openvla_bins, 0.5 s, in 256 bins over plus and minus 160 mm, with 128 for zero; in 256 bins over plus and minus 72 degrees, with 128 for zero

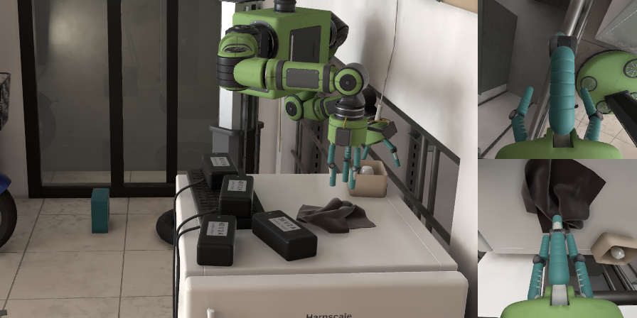R 233 47 1718, -3 95 32, -67 -26 70, 36. L 458 31 2351, 35 94 -1, -63 22 -75, 102. Camera 1513, 3 -95 -31

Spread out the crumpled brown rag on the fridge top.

126 163 108 127 150 135 80 128 128 128 128 128 128 255
